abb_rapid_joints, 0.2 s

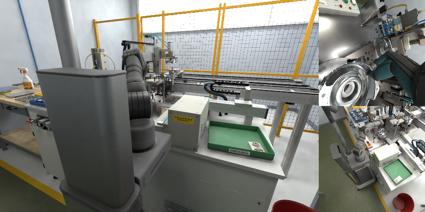R joints -38 45 -18 65 44 52 -100, 554 316 181, 35 -11 -93, -12 98 -16, 0, tips 13 34 104, 18 42 105, 4 40 104. Torso joints 595. Base. Camera -389 -298 470, 85 40 -34, 42 -91 0
MoveAbsJ [-37.9,44.9,-18.3,65.4,44.1,52.2,-99.7], vmax, fine, tool0;
g_MoveTo 0.0;
Set_thumb [13.3,33.9,103.6];
Set_index [17.7,42.3,105.5];
Set_middle [4.1,40.3,104.4];
Set_torso [594.9];
Set_base [0.0,0.0,0.0];

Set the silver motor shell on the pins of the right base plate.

MoveAbsJ [-37.7,45.7,-17.8,65.9,44.4,50.9,-100.4], vmax, fine, tool0;
Set_thumb [16.6,71.1,77.8];
Set_index [14.6,14.3,87.4];
Set_middle [4.4,31.7,99.3];
Set_base [0.2,-0.1,0.0];
